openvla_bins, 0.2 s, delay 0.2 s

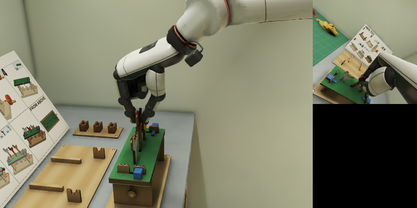R -40 28 773, -4 84 54, -97 -15 17, 0, tips 21 54 176, 23 77 178, 9 64 89, -14 61 79, -31 59 72. Base. Camera 534, -1 -91 -41

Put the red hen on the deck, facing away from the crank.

128 129 128 128 128 128 0 128 128 128 128 128 128 128 128 128 128 128 128 128 128 128 128 128 128
